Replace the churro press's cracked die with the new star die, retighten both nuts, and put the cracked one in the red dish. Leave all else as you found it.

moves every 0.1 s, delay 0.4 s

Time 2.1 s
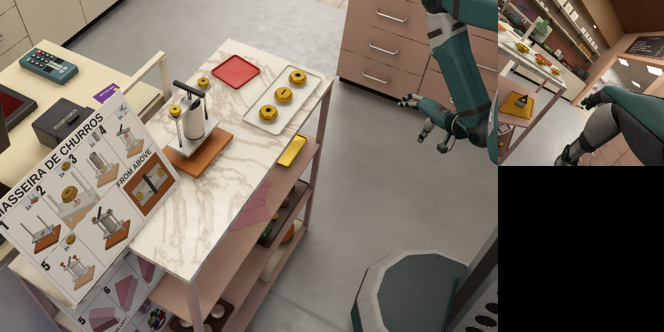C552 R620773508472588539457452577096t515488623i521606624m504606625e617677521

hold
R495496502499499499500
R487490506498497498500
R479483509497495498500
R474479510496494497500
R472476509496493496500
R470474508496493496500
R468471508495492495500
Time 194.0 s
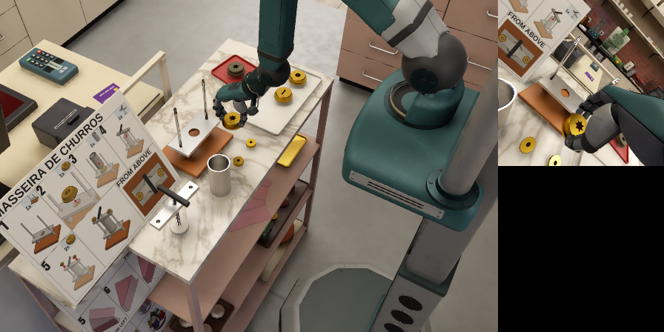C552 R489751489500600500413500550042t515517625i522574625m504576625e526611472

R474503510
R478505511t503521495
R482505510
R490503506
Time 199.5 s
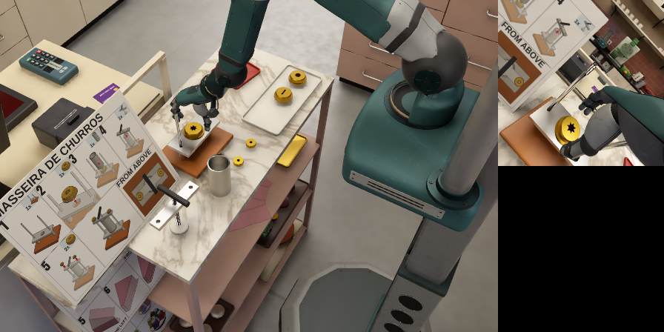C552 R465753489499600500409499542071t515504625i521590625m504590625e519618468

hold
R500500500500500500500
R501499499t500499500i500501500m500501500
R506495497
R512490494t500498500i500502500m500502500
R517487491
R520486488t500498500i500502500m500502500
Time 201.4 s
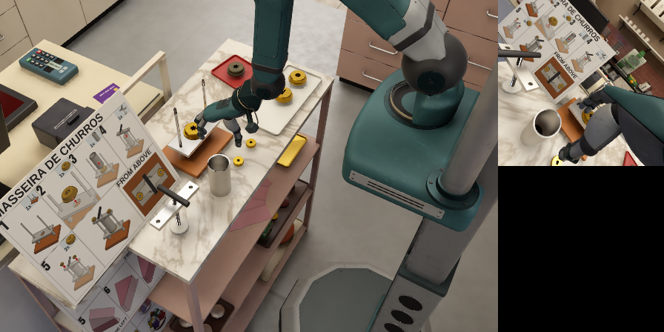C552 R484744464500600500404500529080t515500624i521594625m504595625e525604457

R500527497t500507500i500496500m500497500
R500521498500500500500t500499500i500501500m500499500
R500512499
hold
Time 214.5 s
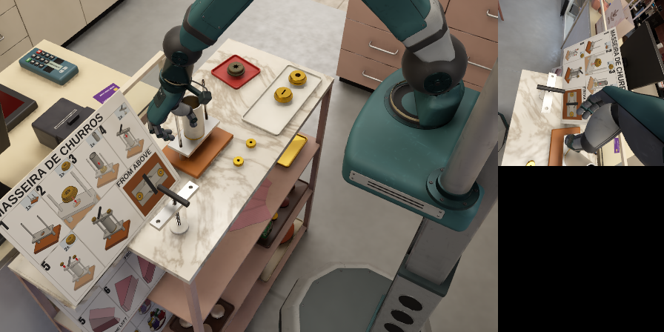C552 R464716446533591524413539471043t515519624i521576626m504577625e532593440

R495515475501486495500t500501500i500499500m500499500
R495516479501488495500t500507499i500496500m500497499
R494516483501489495500t500499500i500501500m500498500
R494516487501491496500t500506500i500496500
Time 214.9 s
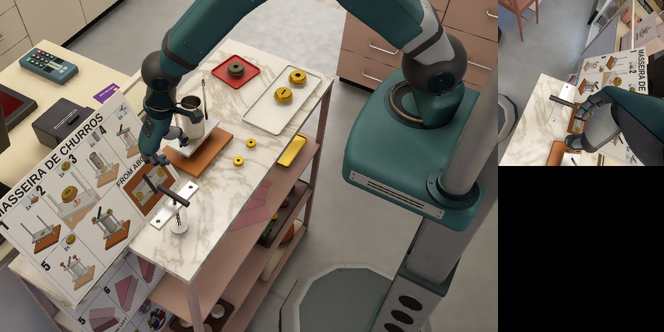C552 R461720434534587535427548452042t515518624i521575625m504576625e526599434

R496515490501492496500t500498500i500501500m500501500
R497516493501493497500m500499500
R497518495501494497500t500497500
R497519496500496498500
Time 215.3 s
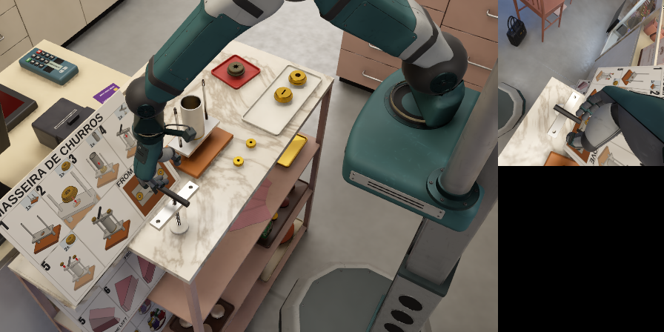C552 R458727425534584543440555441034t515523624i521571625m504574625e520607429

R497518497500496498500
R498517498500497498500
R499516499500498499500m500501500
R500515503500499500500t500506500i500497500m500499500
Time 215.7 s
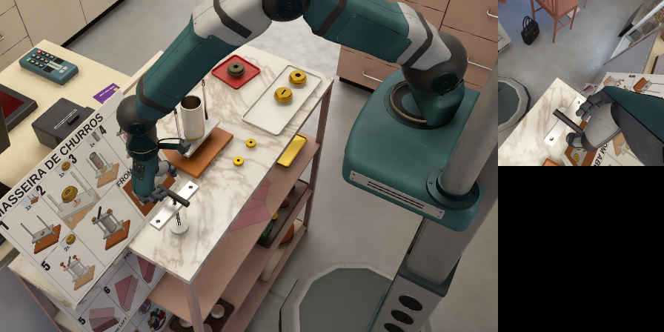C552 R457733422534581547450558436036t515522624i521572625m504573625e515614426

R502513506500499500500t500500501i500501500m500501500
R504512507t500508499i500495499m500497500
R505510506t500498500i500501500m500499500
R505508505
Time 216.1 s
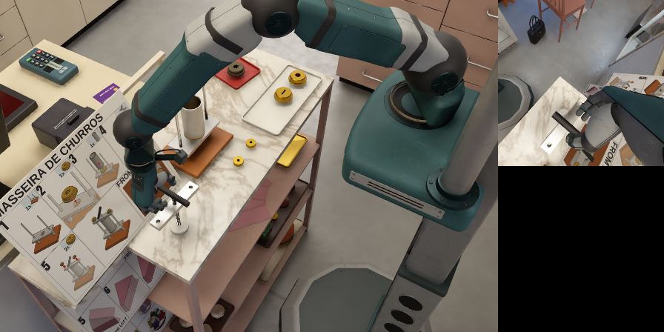C552 R456740421534580549454560434036t515521624i521572625m504573625e512620425

R504506504i500502501
R503504503
R501502502
R500501501
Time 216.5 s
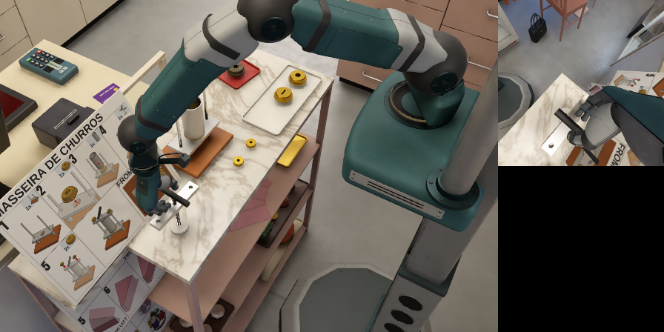C552 R457745423534580549455560434029t515526624i521569625m504571625e511623426

hold
hold
Rt500504501i500494500m500496501
hold
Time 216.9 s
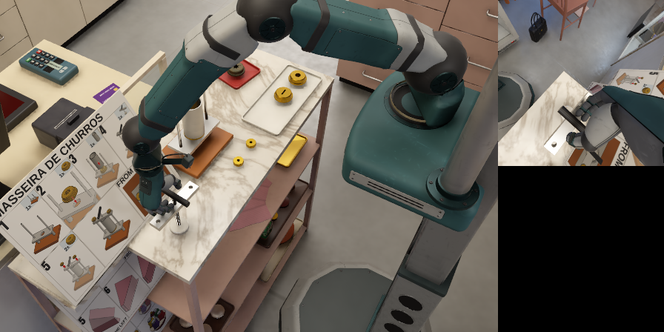C552 R458747425534580549455560434034t515523624i521572626m504571625e510623427

Rt500505500i500494500m500495500
Rt500506500i500494500m500494500
Rt500506500i500494500m500494500
Rt500505500i500494500m500495500
Rt500505500i500499500m500494500
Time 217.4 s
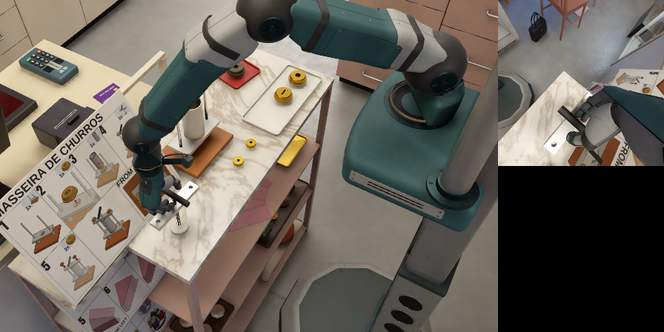C552 R458747425534580549455560434028t515525625i521567626m504569626e510623427

Rt500506500m500494500
Rt500501500m500494500
Rt500502499i500497499m500499499
Rt500510497i500491498m500497498
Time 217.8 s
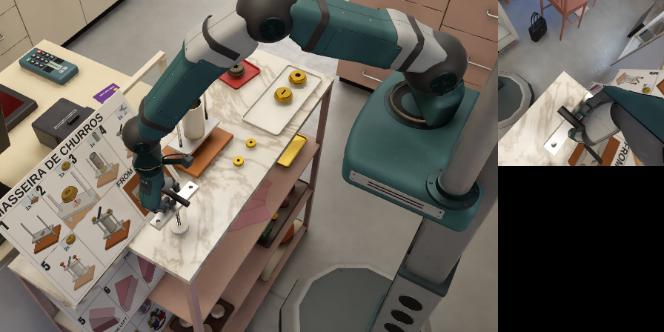C552 R458747424534580549455560434016t515531625i521562626m504562626e510623427

Rt501518494i499487496m500495497
Rt502523492i499485495m500492497
hold
R500496500
R500493500i499485494m501492496
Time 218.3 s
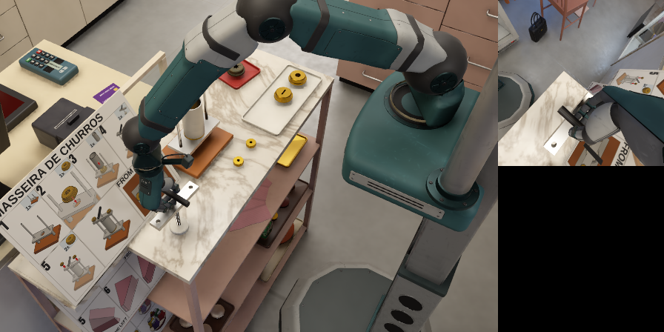C552 R458748424534580549455560434011t515533625i521561626m504559626e510623427

R501488500
R501485500
R501483500
R501481500
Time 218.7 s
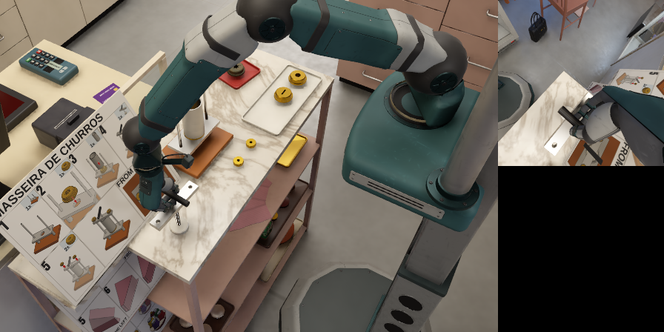C552 R458747424533580549455560434009t515535625i521560626m504558626e510623427

R501479502
R502478505
R504477509
R506476511
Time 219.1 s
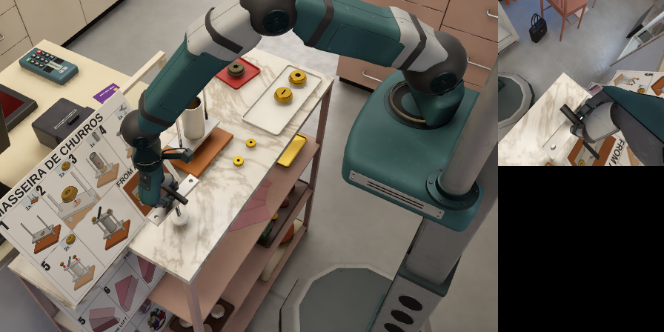C552 R458742425533580549455560434006t515538624i521560626m504558626e512620427

R507476513
R508476515t502518493m500491495
R508477516
R508478517
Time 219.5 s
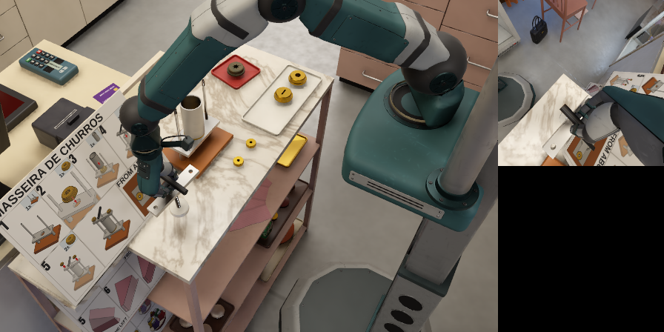C552 R459734426533580549455560434006t515538624i521560626m504558626e515614429

R509479518
R510478519
R511477521500499500500
R510477522
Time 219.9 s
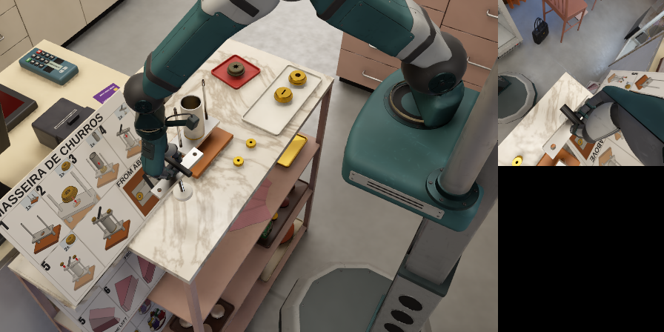C552 R462725432533580549455560434006t515537624i521560625m504558626e520606432

R510478524500499499500
R511479525500499499500
R511479527500498500500
R512480527
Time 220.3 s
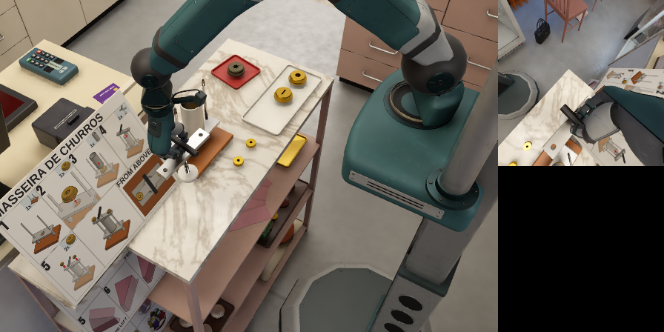C552 R466717440533580550455560434006t515538624i521560625m504558625e526599436

R512482526
R512484525500499499500
R510486525
R509488525
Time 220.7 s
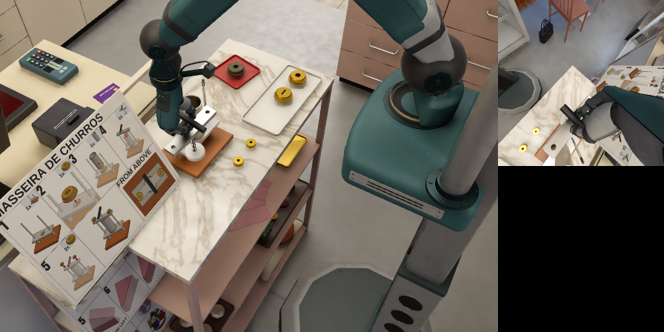C552 R470709451532580550456560433006t515538624i521560625m504558625e532594440

R508489527
R505489529
R502490529
R499492528
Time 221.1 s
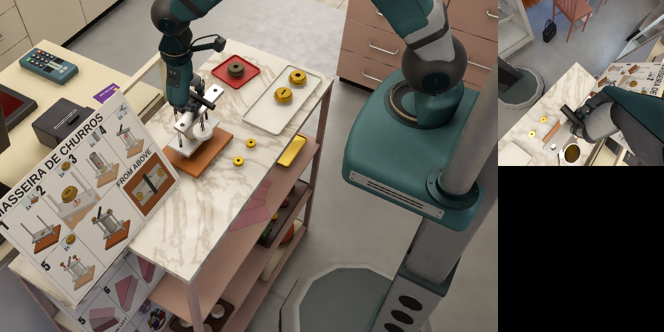C552 R475702461532580551458560432006t515538624i521560625m504558625e537590445

R495493525
R491495522
R489497517
R488499513
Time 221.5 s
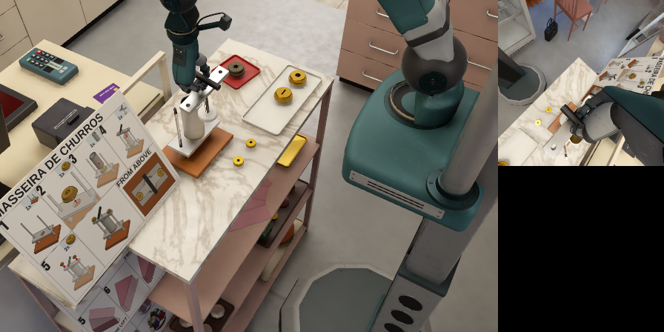C552 R477699473532580551458560432006t515538624i521559625m504558625e540589449

R488500511
R488501510
R488502509
R489502508
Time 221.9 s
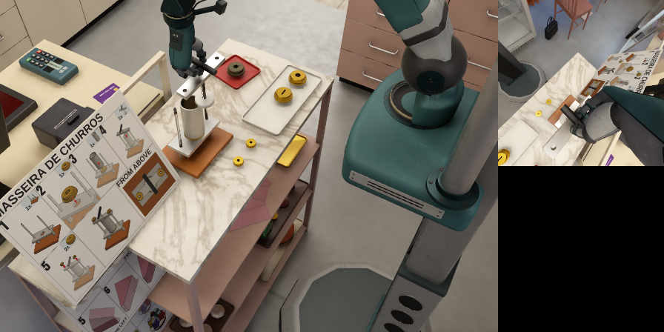C552 R474697482532580551458560432006t515538624i521559625m504558625e538591453

R489502506
R491501504
R494500502
Rt501517493
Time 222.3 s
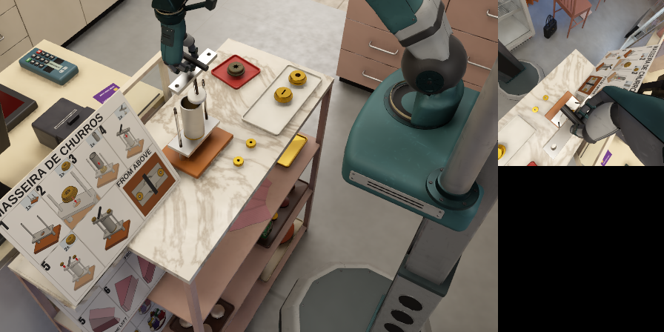C552 R469698487532580551458560432006t515538624i521559625m504558625e534595456

hold
hold
hold
R500499499
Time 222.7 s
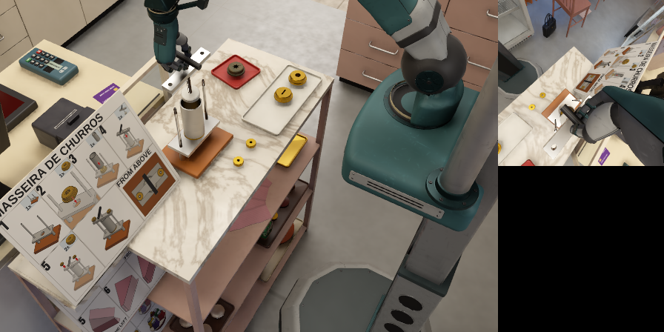C552 R465699489532580551458560432006t515538624i521559625m504558625e531598457

R500499498500499500500
R499499497500498499500
R499499496500498498500
R498500496499498498500
R498500496499498498500
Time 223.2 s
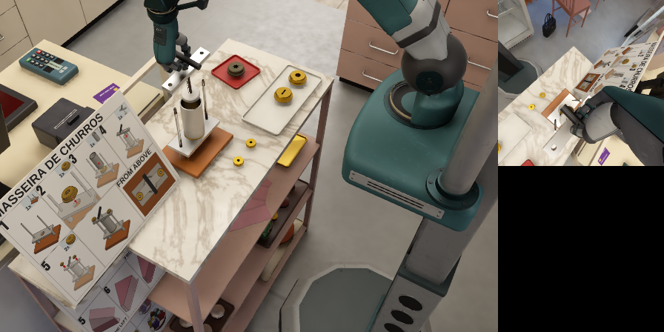C552 R465699489532580551458560432006t515538624i521559625m504558625e531598457

R499500497
R500500497500498499500
R500500497500498499500
R499500498
